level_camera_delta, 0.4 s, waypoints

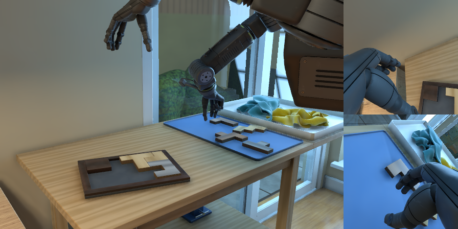R 144 336 1165, -1 100 -1, 58 1 82, 43, tips 12 11 104, 20 67 105, 5 67 105, -8 34 55, -18 33 50. L -97 60 814, 0 100 0, 88 0 -47, 81, tips 13 10 103, 18 -89 104, 3 -90 105, -11 -90 102, -24 -88 86. Base. Camera 1204, 0 27 96, 100 -1 0

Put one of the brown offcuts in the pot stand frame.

R577520587501532500500t500500500i500501500m500500500r500500500l500500500 L500500500 B500500500
